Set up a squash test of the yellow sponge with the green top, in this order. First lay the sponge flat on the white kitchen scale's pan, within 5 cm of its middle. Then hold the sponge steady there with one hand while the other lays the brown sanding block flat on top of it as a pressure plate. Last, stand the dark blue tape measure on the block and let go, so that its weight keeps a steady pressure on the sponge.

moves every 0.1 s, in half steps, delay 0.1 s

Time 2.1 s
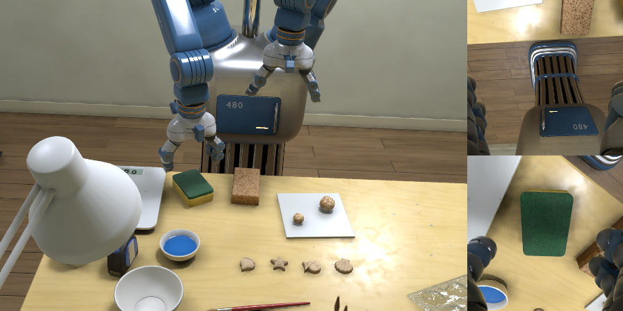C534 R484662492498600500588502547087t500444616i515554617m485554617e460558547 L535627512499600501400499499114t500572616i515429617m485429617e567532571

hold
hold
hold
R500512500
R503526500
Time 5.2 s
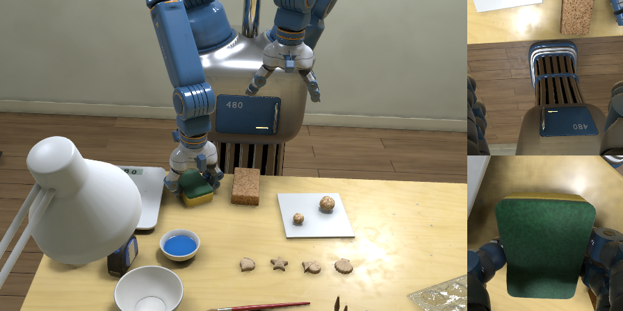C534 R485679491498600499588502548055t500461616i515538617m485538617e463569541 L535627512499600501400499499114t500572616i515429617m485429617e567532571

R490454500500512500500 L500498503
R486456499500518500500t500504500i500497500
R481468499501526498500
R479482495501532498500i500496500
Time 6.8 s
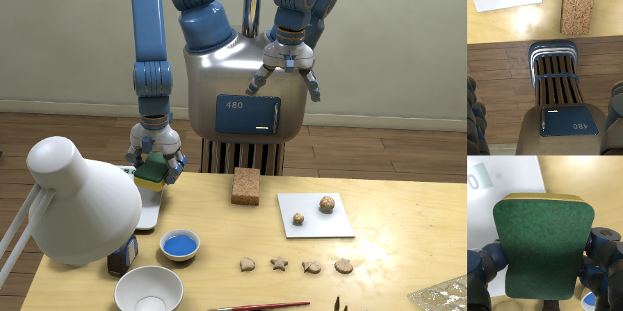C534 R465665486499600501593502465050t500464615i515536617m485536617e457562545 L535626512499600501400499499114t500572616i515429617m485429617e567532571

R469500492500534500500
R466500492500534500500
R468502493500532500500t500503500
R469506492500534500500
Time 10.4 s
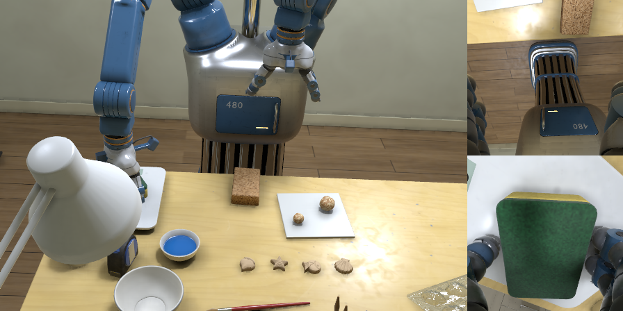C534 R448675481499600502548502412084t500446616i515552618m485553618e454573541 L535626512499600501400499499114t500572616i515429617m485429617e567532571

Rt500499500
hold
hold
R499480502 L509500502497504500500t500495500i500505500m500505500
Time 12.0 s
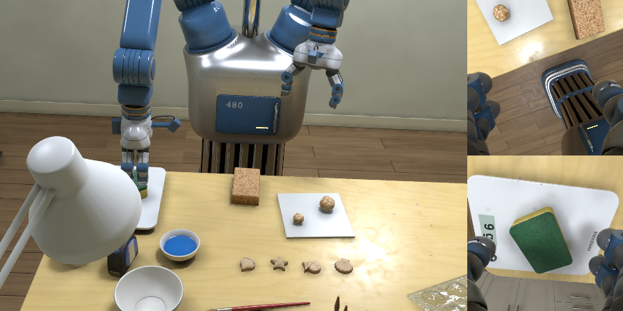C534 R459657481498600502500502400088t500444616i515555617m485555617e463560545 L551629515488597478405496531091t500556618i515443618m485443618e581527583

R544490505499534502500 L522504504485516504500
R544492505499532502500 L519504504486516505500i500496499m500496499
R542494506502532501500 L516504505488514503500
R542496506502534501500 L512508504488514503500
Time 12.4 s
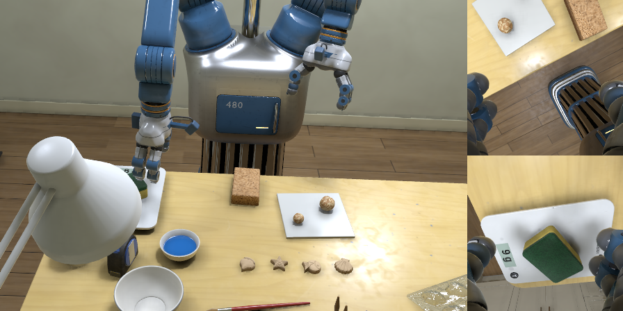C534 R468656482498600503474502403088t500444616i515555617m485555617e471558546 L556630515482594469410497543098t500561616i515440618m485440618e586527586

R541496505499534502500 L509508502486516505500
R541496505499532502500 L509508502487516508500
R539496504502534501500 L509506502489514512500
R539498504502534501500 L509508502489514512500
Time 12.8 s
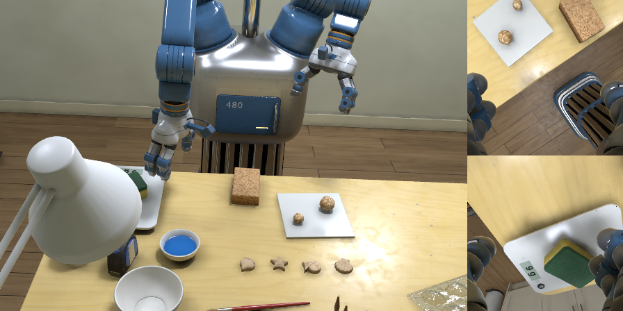C534 R478655483497600504450502413088t500444616i515555617m485555617e478557546 L558631516474589463415497553100t500562616i515440617m485440617e591528588

R539500504502532501500 L510508500489514512500
R536502505502532501500 L507508500489514512500
R535502503502534501500 L509506502489514512500
R538502506502534501500 L509506502489514512500
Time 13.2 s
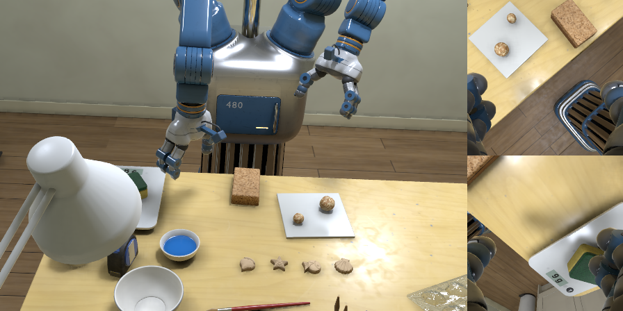C534 R486655483497600506430502429088t500444616i515555617m485555617e485558546 L559633516462583459422495562100t500562616i515440617m485440617e602532589

R538502509502534501500e536506502 L507506500489514512500
R540504510503534500500e536508502 L506506502489514512500
R540506507503532500500 L506508502489514512500
R540510507502532501500 L507508500489514512500
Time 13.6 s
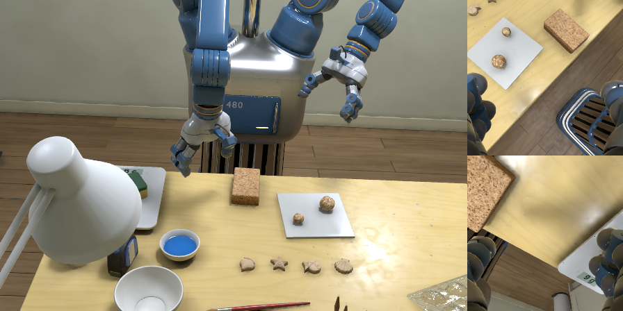C534 R494656484499600508414503450088t500444616i515555617m485555617e493559546 L561634516451576457429494571100t500562616i515440617m485440617e615541590

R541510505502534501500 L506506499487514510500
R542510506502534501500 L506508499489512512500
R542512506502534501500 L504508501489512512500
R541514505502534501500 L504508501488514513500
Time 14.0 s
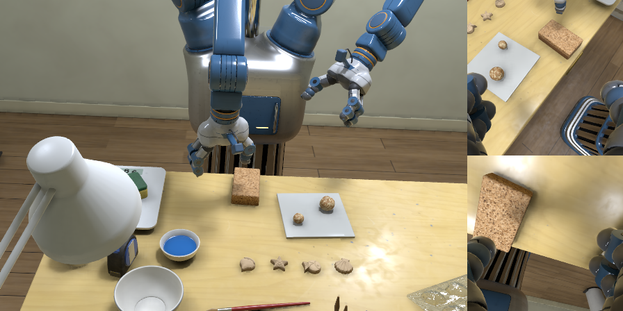C534 R503659485500600509404503474088t500444616i515555617m485555617e499562546 L562636516441568457437495578100t500562616i515440617m485440617e628553593

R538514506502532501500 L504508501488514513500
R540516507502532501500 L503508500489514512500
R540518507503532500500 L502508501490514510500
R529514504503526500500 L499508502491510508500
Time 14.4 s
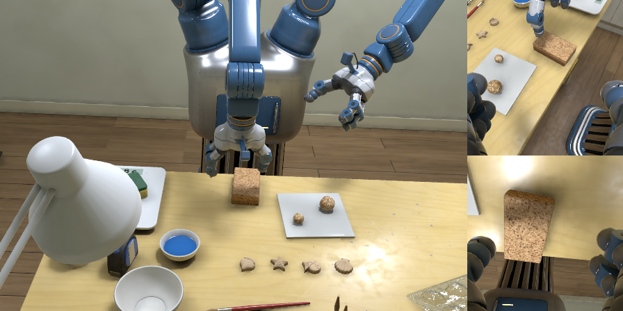C534 R512662486502599511400502499088t500444616i515555617m485555617e505566547 L563638516430558458447497585100t500562616i515440617m485440617e638568596

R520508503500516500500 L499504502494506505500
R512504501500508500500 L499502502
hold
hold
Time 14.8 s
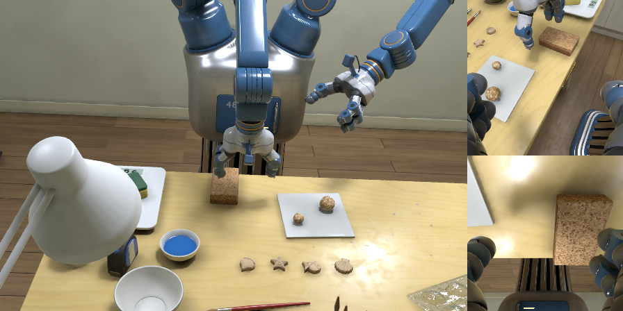C534 R516664486503599512401502510088t500444616i515555617m485555617e508569547 L563639516427554459450499587100t500562616i515440617m485440617e641575597

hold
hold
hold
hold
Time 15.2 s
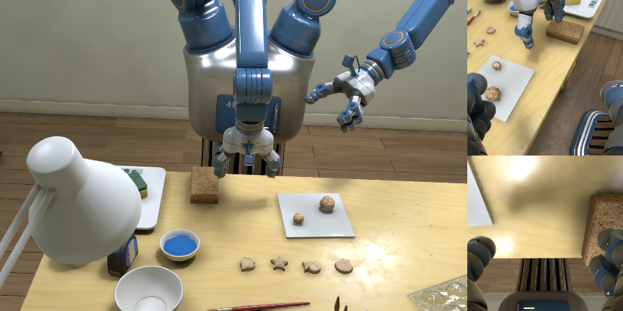C534 R516664486503599512401502510088t500444616i515555617m485555617e508569546 L563639516427554459450498587100t500562616i515440617m485440617e641575597

R484500501500498500500
R466500502500496500500
R449500502500496500500
R439502502500494500500
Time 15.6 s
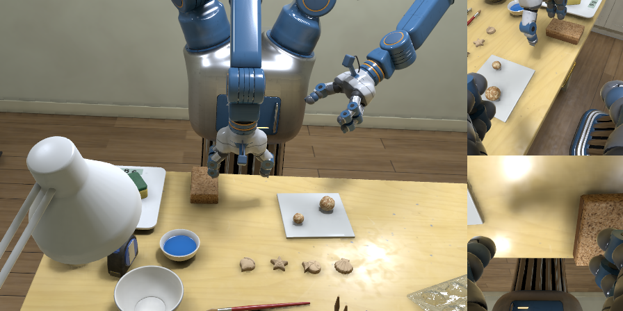C534 R511664487503599512400502508088t500444616i515555617m485555617e506568546 L563639516427554459450498587100t500562616i515440617m485440617e641575597

R442504502500494500500
R450506500500494500500
R458508504500494500500
R464512505500494500500
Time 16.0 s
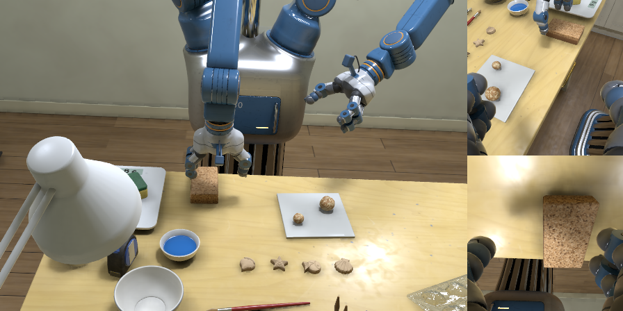C534 R499666487502599512400502504088t500444616i515555617m485555617e500566545 L563639516427554459450498587100t500562616i515440617m485440617e641575597

R471520506499494502500
R478526503
R486528502500498500500
R492524501
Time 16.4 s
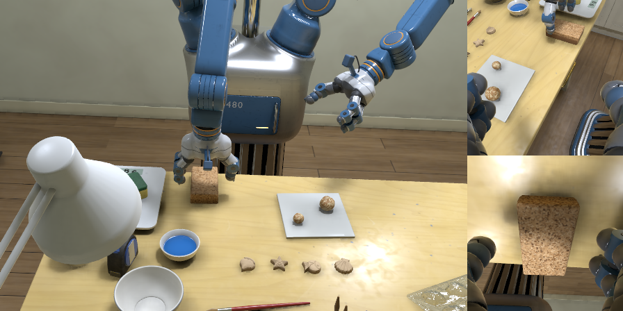C534 R493670488501599511400501500088t500444616i515555617m485555617e497567543 L563639516427554459450498587100t500562616i515440617m485440617e641575597

R496514502
hold
hold
hold
R502506501
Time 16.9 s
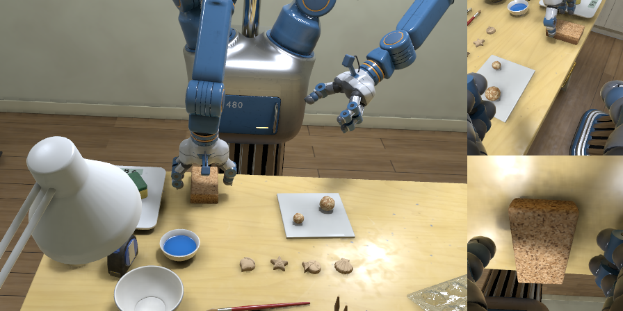C534 R492673488502599512400502500088t500444616i515555617m485555617e496569542 L563639516427554459450498587100t500562616i515440617m485440617e641575597

R502514501
R504522501
R504526501
R503522502
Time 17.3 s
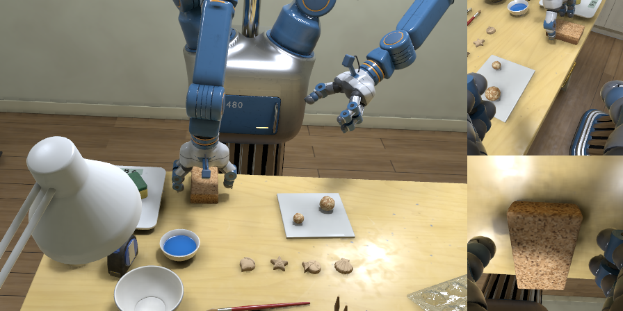C534 R493676488502599512400502500088t500444616i515555617m485555617e496571541 L563639516427554459450498587100t500562616i515440617m485440617e641575597

R502514501
R499508502
R499502502
hold
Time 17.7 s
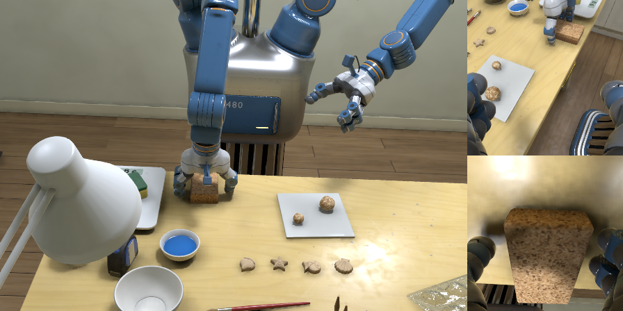C534 R493680488502599512400502500088t500444616i515555617m485555617e496573540 L563639516427554459450498587100t500562616i515440617m485440617e641575597

hold
Rt500503500i500497500m500497500
Rt500508500i500491500m500492500
Rt500512500i500488500m500488500
Rt500512500i500488500m500488500
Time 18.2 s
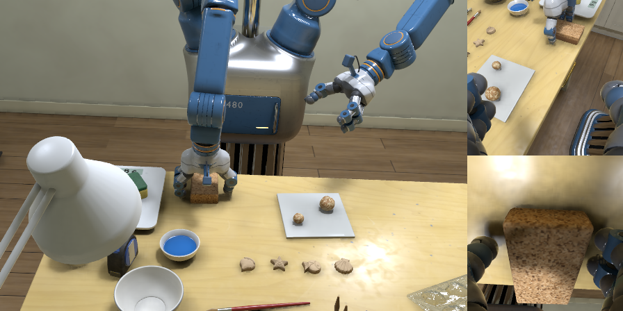C534 R493680488502599512400502500080t500448616i515550617m485551617e496573540 L563639516427554459450498587100t500562616i515440617m485440617e641575597

Rt500512500i500488500m500488500
Rt500512500i500488500m500488500
Rt500512500i500488500m500488500
Rt500502499i500499499m500499499
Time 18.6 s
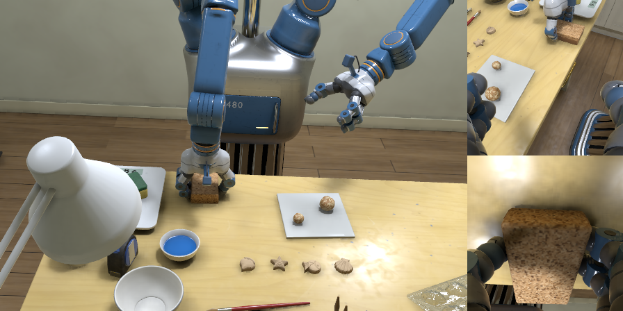C534 R493680488502599511400502500057t500459617i515539618m485539618e496573540 L563639516427554459450498587100t500562616i515440617m485440617e641575597

Rt500506498i500496499m500496499
Rt500510497i500493498m500493498
Rt500511497m500492498
Rt500512497i500490498m500490498
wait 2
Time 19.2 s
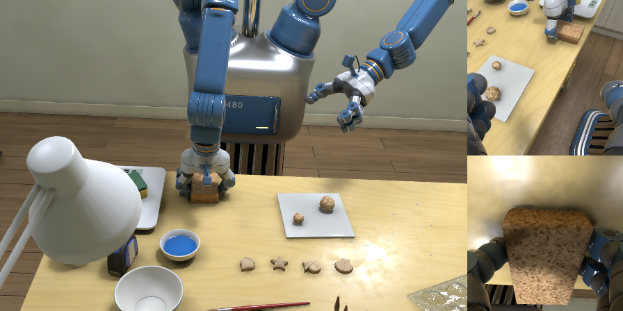C534 R493680488502599512400502500057t500460616i515539617m485540617e496573540 L563639516427554459450498587100t500562616i515440617m485440617e641575597

R500486500 L488502496t500499500
R500472500500502500500 L472506491498502499500t500493501i500506501m500505501
R497460500 L458510489t500498500i500502500m500502500
R494452501500502500500 L448514486498502499500t500495501i500504501m500505501
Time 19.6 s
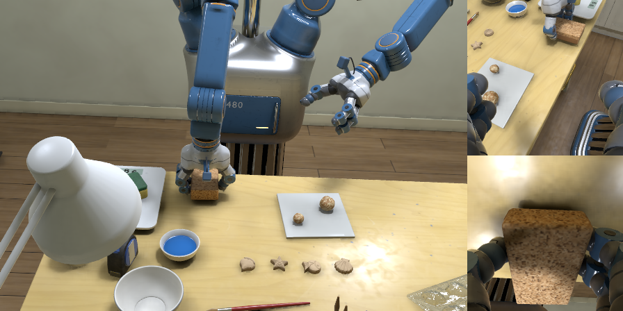C534 R493676488502599511400502501057t500460616i515539617m485540617e496571541 L559640514427554459451499587095t500559616i515441618m485441618e640575594

R493452500500504500500 L441514486t500486501i500511501m500512501
R493460500500504500500 L439514485497500498500t500499500i500501500m500501500
R490468497500508500500 L439514485t500492500i500506500m500506500
R488474493500516500500 L439512485497502498500t500506499i500496499m500496499
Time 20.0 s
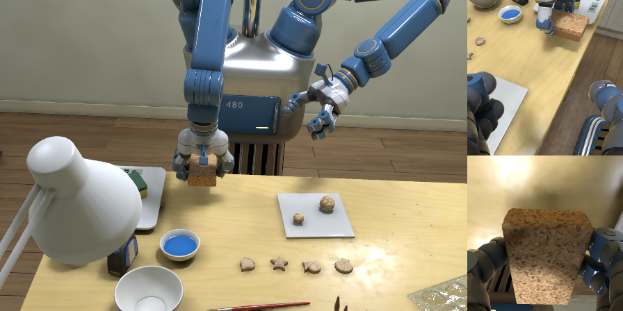C534 R492666488502599511400502503057t500460616i515539617m485540617e495565544 L546643511427554459452501588083t500553617i515447618m485447618e636576582

R480478493501520498500 L441512486
R472480491501522498500 L440512488500502497500
R463482490500522500500 L442514487498502496500
R457482488502522501500 L445516487
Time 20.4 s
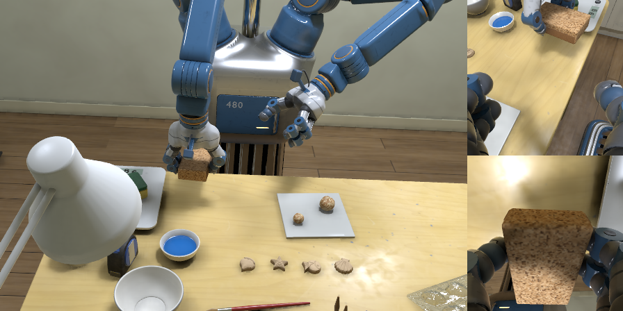C534 R486662486504599511402502519057t500460616i515539617m485540617e493563544 L532646508427555460453503588089t500557616i515444618m485445618e628575569

R455482487502524501500 L445516484498502499500
R452482487500524500500 L443516483498502499500
R450484490500522500500 L442514484497500498500
R450488490500522500500 L443514486497500498500
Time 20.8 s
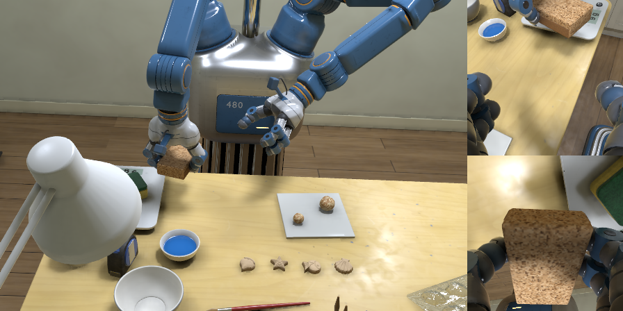C534 R476658483506599510407502536057t500460616i515539617m485540617e488563543 L520650504427555460454505589091t500557616i515444618m485444618e618577558

R451492489500522500500 L443514486497502498500
R455494487500522500500 L442514487
R460496488500522500500 L440516488500502497500
R458496489500522500500 L440516488498502496500
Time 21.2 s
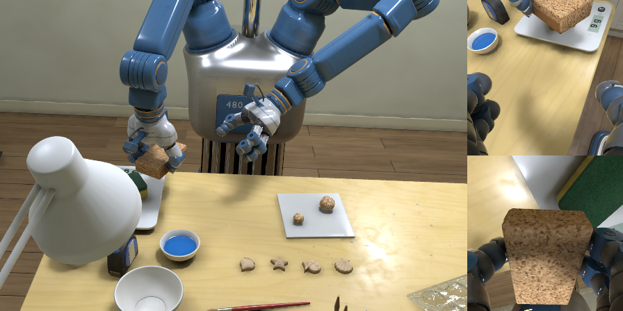C534 R465657480508599509414502551057t500460616i515539617m485540617e482565542 L507653501427556459455507589091t500557616i515444618m485444618e607579548

R458496489499522502500 L441514486
R458500489499522502500 L442512484497500498500
R459502492500522500500 L440514483
R457500491500522500500 L440516480498502499500
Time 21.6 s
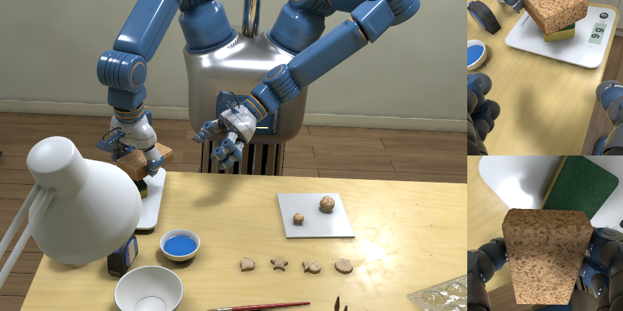C534 R456656478509599508424502565057t500460616i515539617m485540617e477568540 L494657498428556459456509590091t500557616i515444618m485444618e593581541

R456500490500522500500 L439516482498502499500
R457502491500520500500 L439514485497502498500
R457502488498520499500 L442512487497502498500
R458504486498522499500 L444510488
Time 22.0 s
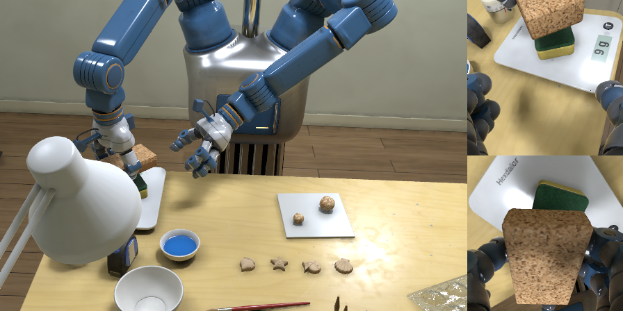C534 R446657475510599506436502577057t500460616i515539617m485540617e471572538 L480661494428557460458511590091t500557616i515444618m485444618e580584536

R458506486500522500500 L445514487497500498500
R460506490500520500500 L445516487497502498500
R469506492500516500500 L457510491
R481504496500510500500 L474504495
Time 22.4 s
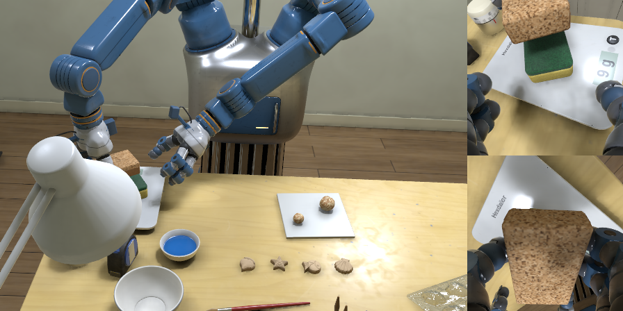C534 R437658473511599504449502586057t500460616i515539617m485540617e464578537 L468664491428557460459513590091t500557616i515444618m485444618e567587534

R491500498 L490500497
R497498500500502500500
hold
hold
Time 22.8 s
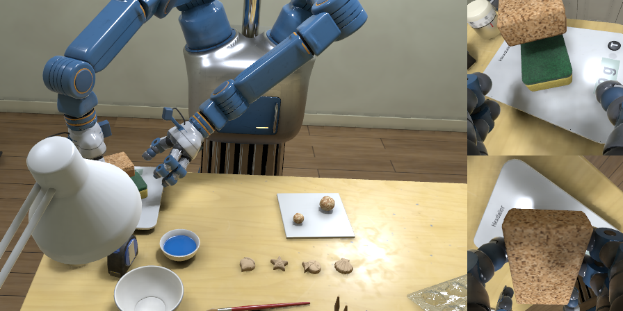C534 R435659472511599504452502588057t500460616i515539617m485540617e461581537 L465664490428557460459513590091t500557616i515444618m485444618e563588534

L494502498
L488506496
L482514491
L480518487
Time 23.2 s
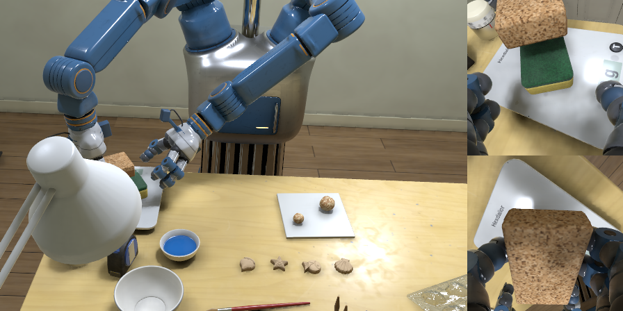C534 R435659472511599504452502588057t500460616i515539617m485540617e461581537 L464665489428557460459513590091t500557616i515444618m485444618e562589534

L476518485
L475518487
L477516488
L478516489
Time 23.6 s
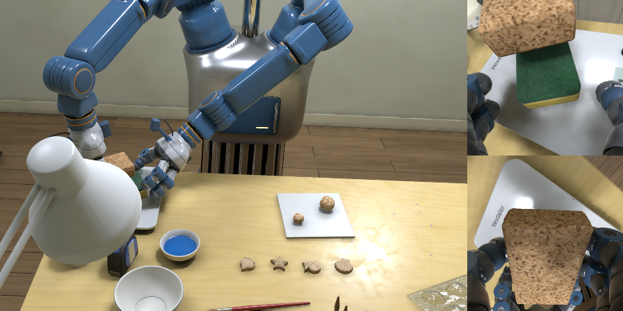C534 R435659472511599504452502588057t500460616i515539617m485540617e461581537 L458670486428557460460513590091t500557616i515444618m485444618e556594533

L482512491
L486506495
L493502500
hold
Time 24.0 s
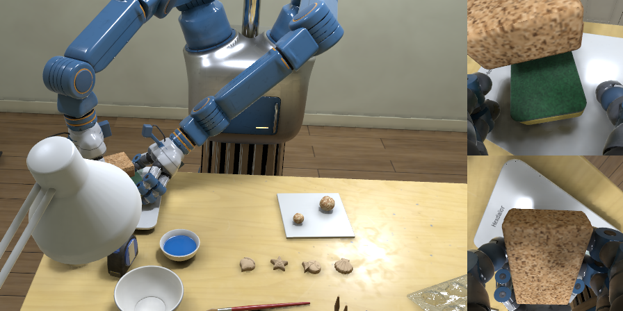C534 R435659472511599504452502588057t500460616i515539617m485540617e461581537 L455672484428557460460513590091t500557616i515444618m485444618e552597534

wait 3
Lt500494501m500505501
hold
Lt500494501
Lt500494500m500505500
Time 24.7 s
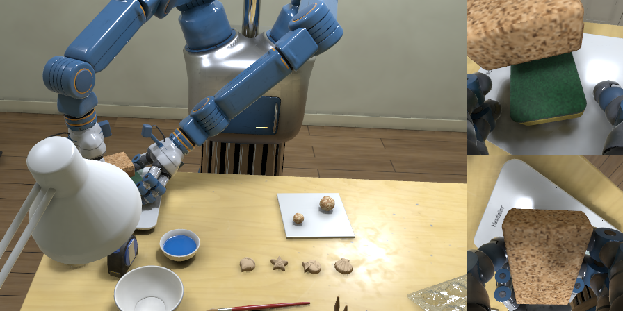C534 R435659472511599504452502588057t500460616i515539617m485540617e461581537 L455672484428557460459513590086t500554617i515444618m485446618e552598534

Lt500494500m500505500
Lt500494500
Lt500494500m500505500
Lt500494500m500505500
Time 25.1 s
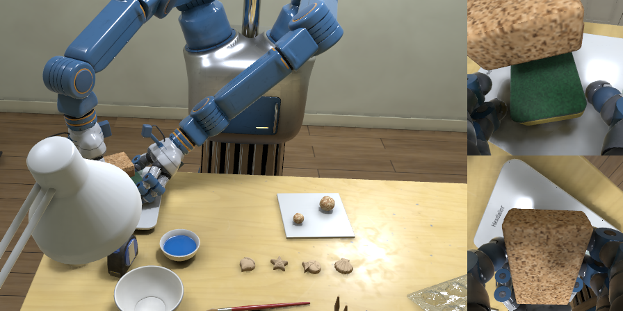C534 R435659472511599504452502588057t500460616i515539617m485540617e461581537 L455672484428557460459513590078t500548617i515444618m485451618e552598534

Lt500494500
Lt500494499m500505500
Lm500504500
Lt500496499m500504500
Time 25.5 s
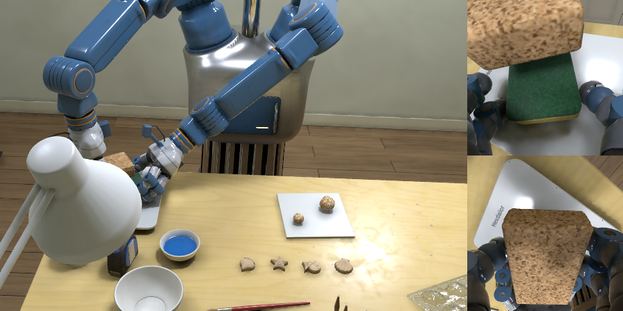C534 R435659472511599504452502588057t500460616i515539617m485540617e461581537 L455672484428557460459513590069t500542617i515444618m485456618e552598534

Lm500504500
Lt500496500m500504500
Lm500504500
Lm500504500
